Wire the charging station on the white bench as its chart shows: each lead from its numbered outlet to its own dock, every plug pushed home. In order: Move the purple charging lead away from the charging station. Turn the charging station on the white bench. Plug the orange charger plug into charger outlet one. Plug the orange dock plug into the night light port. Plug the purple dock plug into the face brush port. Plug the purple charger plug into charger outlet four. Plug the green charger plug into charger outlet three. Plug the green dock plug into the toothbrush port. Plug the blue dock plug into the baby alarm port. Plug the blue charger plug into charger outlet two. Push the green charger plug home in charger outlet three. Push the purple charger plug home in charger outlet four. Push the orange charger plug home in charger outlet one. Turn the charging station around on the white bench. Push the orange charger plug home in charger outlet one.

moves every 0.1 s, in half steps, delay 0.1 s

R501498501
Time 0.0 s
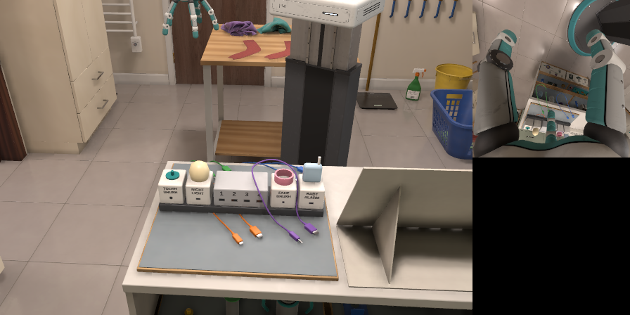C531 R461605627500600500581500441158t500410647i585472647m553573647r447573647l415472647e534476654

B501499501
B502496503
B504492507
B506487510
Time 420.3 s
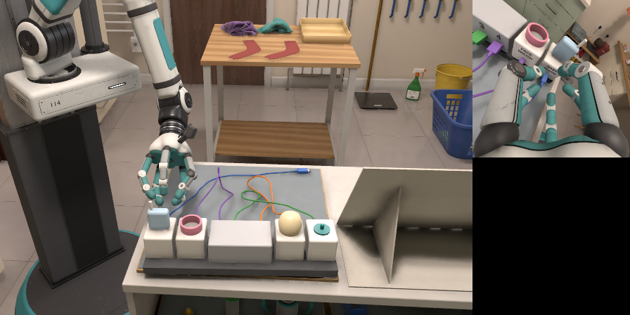C531 R461650452498549413405527517044t500470646i529490647m517524646r482524646l471491646e426525524

R497492501
R500482504501498498500t500499500i501500500m501501500l499500500
R512476512503494499500
R525472520508488502500
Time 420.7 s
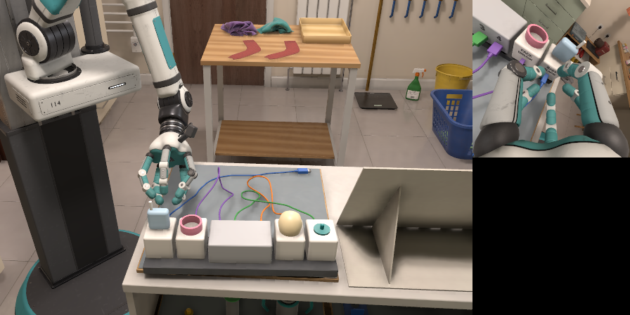C531 R461649452499550413405527517044t500470646i529491646m517524646r482524646l471491646e425524524

R546474532513478505500
R563478542516470507500
R574484548519464511500
R579490552521460512500
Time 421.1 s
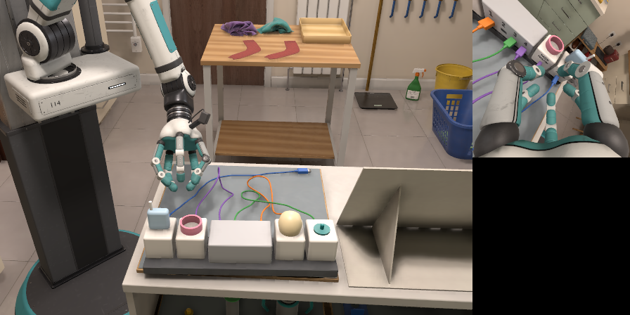C531 R471644459510557418403522504045t500469646i530490646m518525646r482524646l471491646e420519529

R579494554521458512500
R579494554520456510500
R577494555518452509500
R575492554516450507500
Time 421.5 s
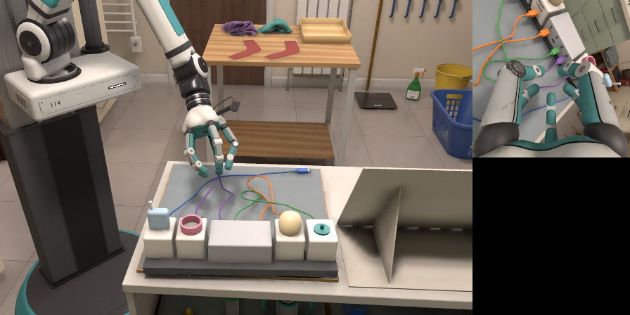C531 R489643471527570433404515477045t500469646i530490646m518525646r482524646l471491646e417516533

R577494555515450506500
R579496554513448505500
R579498554511446502500
R578498553510446499500
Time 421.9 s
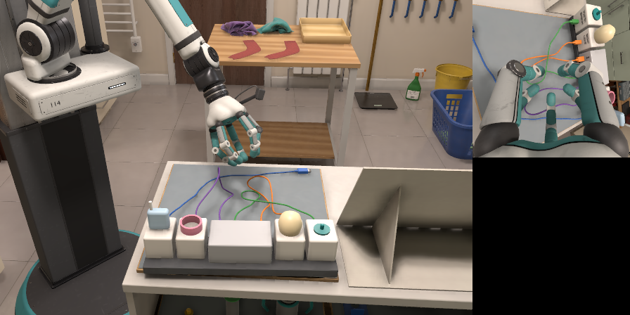C531 R507643484543578454418513444045t500469646i530491646m518525646r482524646l471491646e418516534

R576502552508446498500
R579504552505448496500
R579512552505454496500
R577518550503460495500
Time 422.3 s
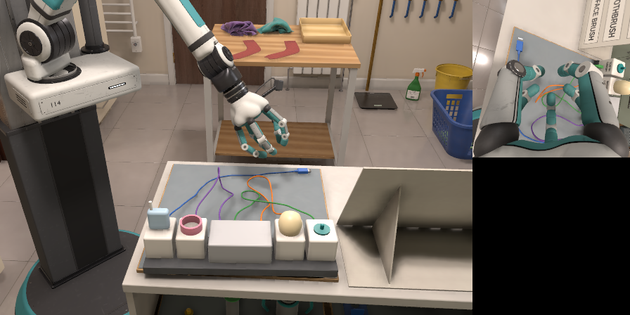C531 R525644496557579478446517418045t500469646i530491646m518525646r482524646l471491646e423520533

R571526545503466495500
R563532540502474497500
R547538530500482496500
R530542520500488496500
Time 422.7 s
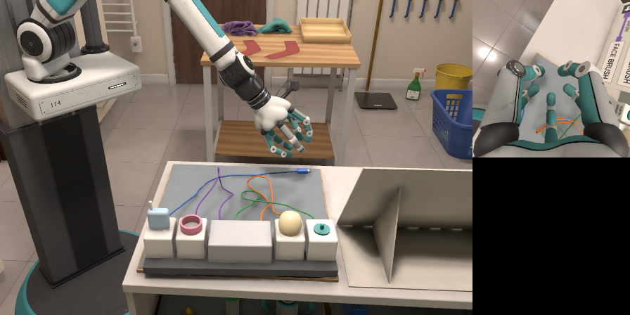C531 R541650507562578495469519407045t500469646i530491646m518525646r482524646l471491646e433529531

R514542508
R502538501501498498500
R496528500
R496516500
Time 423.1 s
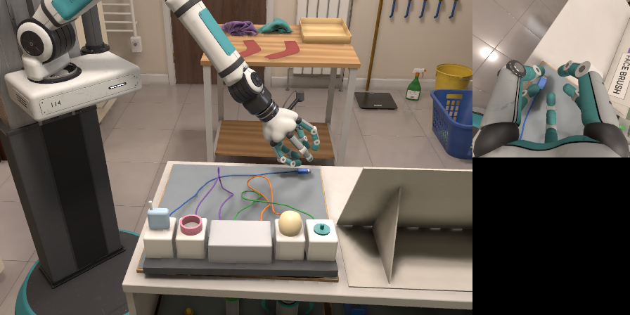C531 R546659510564577499474520405045t500469646i530491646m518525646r482524646l471491646e439536530

R496506500
hold
hold
hold
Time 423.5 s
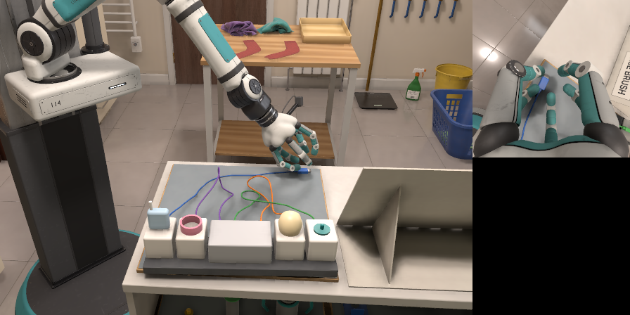C531 R545661510564577499474520405045t500469646i530491646m518525646r482524646l471491646e440537530

R500512504498492499500t500502500i497501500m498498500r501499500l502500500
R503526507498486499500t500503499i495501498m497496498r503496498l504501498
R504528505t500501500i499500500m499499500r501499500l501500500
R503518502t500503500i498501500m499498500r502498500l503501500
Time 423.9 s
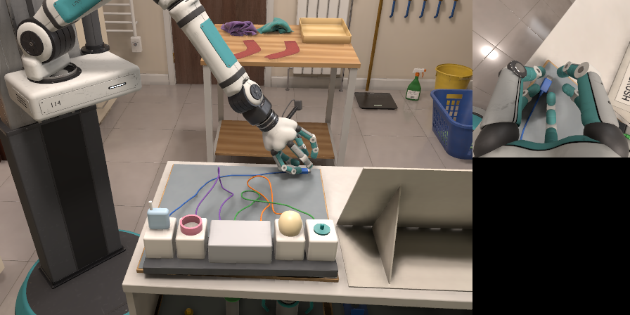C531 R546665511564577502480520404040t500471646i527491646m516523646r483523646l473491646e441540529

R499510502t500503501i498501501m498498501r502498501
R494504499t500505501i495502501m497496501l505501501
R489504498t500504500r502496500
R489504498t500505500i495501500m497496500r499500500l502501500
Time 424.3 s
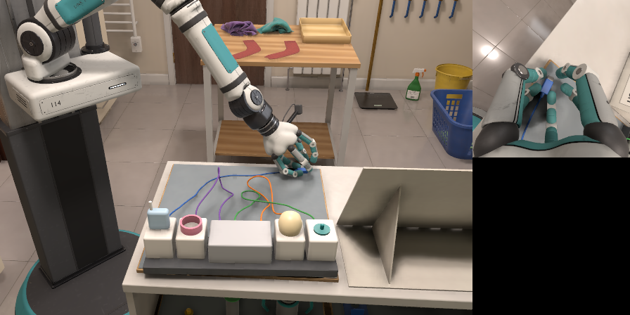C531 R546668511564577503480520404035t500475647i524492647m515520647r486521647l476491647e443542528

R491504499t500506500i494502500m497495500r498501500l498501500
R491504499i494502500m497495500
Ri497501500m498497500r498500501l499502501
Rt500502498i496501497m497496497r500496499l503504499
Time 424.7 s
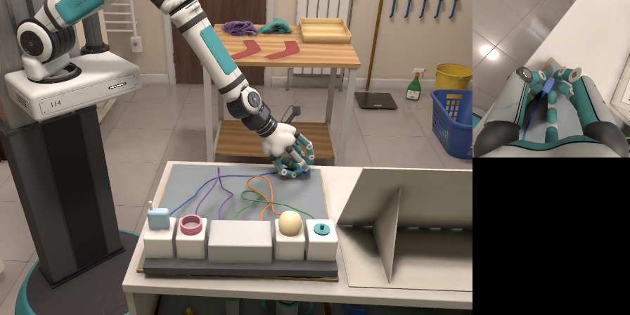C531 R545669511565576503480520404025t500481647i518494647m512516647r488520645l479490646e443542528

Rt500505496i492503494m495493494r503492497l508506496
Rt500506496i491503494m494492494r504491496l509506495
Rt500506496i491503494m494492494r505489494l511507494
Rt500504498
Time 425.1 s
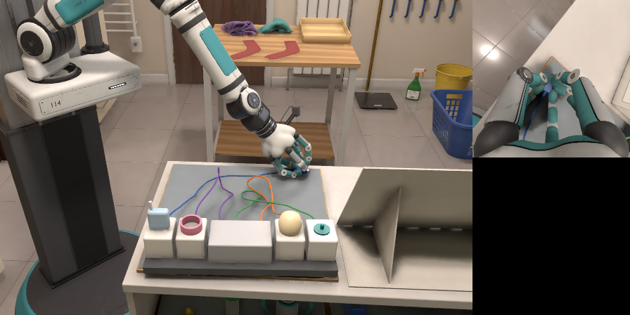C531 R545669511564577503480520404014t500486643i511496642m506509642r492518644l483491644e443542528

hold
Ri496502498
Rm498496498r501491496
hold
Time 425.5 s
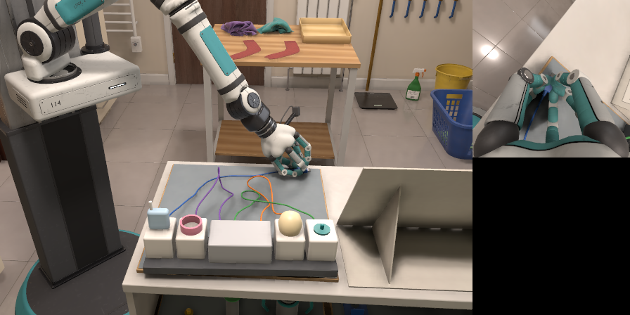C531 R545669511564577503480520404011t500488642i509497641m505509641r493517643l485490643e443542528

hold
hold
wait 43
R497494501
R497488501
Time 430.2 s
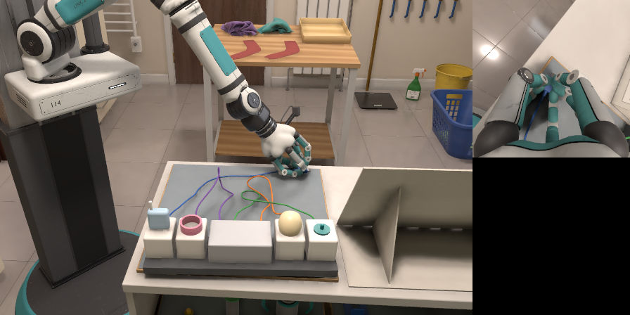C531 R545669511564577503480520404011t500488642i509497641m505509642r493517643l485490643e443542528

R497478501
R497466501
R497468501
hold
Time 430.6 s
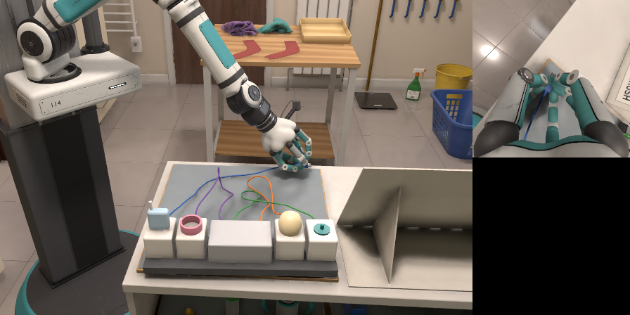C531 R545664511564576502480520404011t500488642i509497641m505509642r493517643l485490643e441539529

hold
hold
hold
hold
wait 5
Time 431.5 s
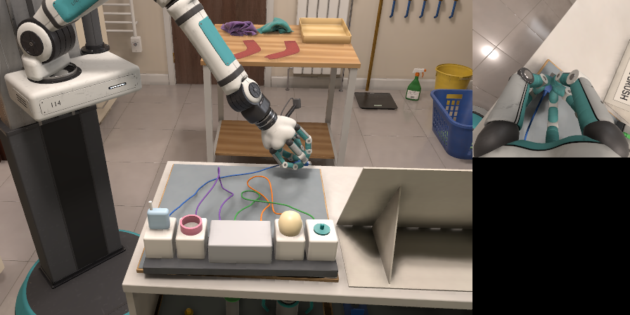C531 R545663511564577503480520404011t500488642i509497641m505509642r493517643l485490643e440538529

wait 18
R496488500
R497478498
R496462495
R493450491500504500500
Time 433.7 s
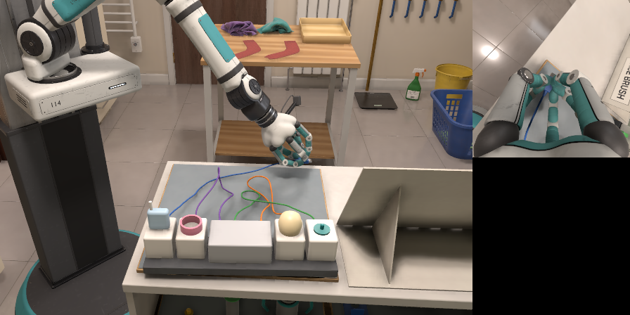C531 R545660510564577503480520404011t500488642i509497641m505509642r493517643l485490643e439537529

R485442482500516500500
R475442471500528500500
R466446456500540500500
R458456442500550500500
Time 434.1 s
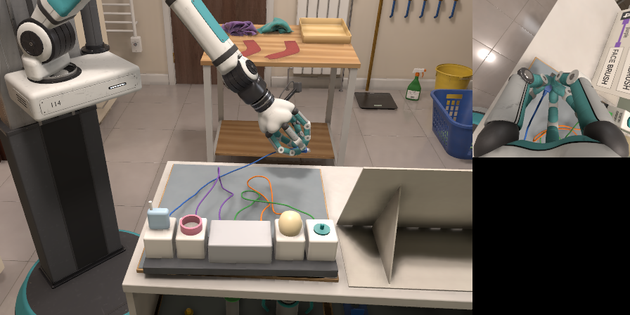C531 R542648505564576493466520408011t500488642i509497641m505509642r493517643l485490643e433529531

R451470434498556499500
R451482429498560496500
R451490426497564493500
R450496424495570492500
